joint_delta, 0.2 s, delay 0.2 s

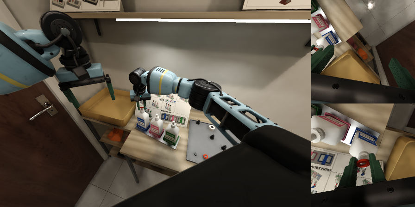R joints 94 17 -83 61 82 -91 56, 584 -130 202, 0 0 -100, 22 98 0, 24. L joints 109 16 -72 84 -84 111 -110, 467 61 405, 0 0 -100, 0 100 0, 110. Torso joints 504. Base. Camera 110 -32 639, 71 -28 -65, -37 -93 0

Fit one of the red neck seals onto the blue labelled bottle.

R499495500489498502493494 L500500500499500500499500 B500500500
